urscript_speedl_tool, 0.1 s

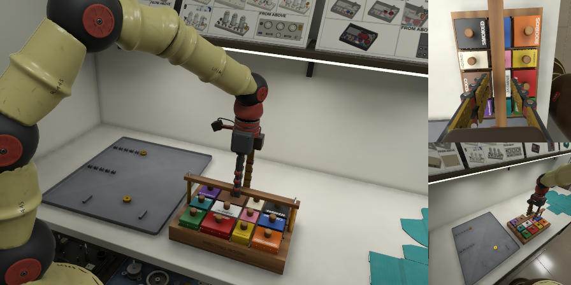R 104 524 788, 0 100 0, -34 0 -94, 42. Base. Camera 1545, 3 45 89, 100 -6 0

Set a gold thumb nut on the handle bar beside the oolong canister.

speedl(in_tool([-0.002, -0.008, -0.114, 0.00, 0.00, 0.00]), a=5)
rq_move(173)
set_base([0.000, 0.000, 0.00])
